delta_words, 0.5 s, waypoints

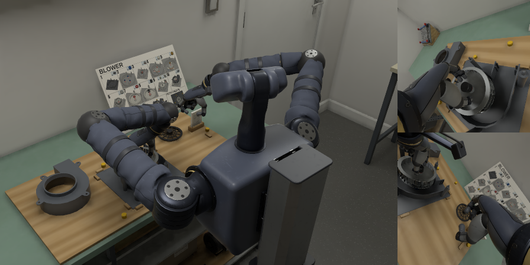R -6 866 1371, 0 100 0, -95 0 30, 18, tips 17 23 106, 17 70 108, 6 43 74, -10 40 66, -21 39 60. L -194 939 1202, 0 100 0, 100 0 5, 48, tips 15 -15 124, 24 -78 125, 6 -78 125, -10 -41 66, -21 -39 59. Base. Camera 1050, 1 57 82, 100 -2 0

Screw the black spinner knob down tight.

R right 0 tipaway 0 open 1t500500501i500500500m500500500r500500499l500500500 L away 1 cw 3 close 28t500486500i500513500m500514500r500500500l501501499 B500500500
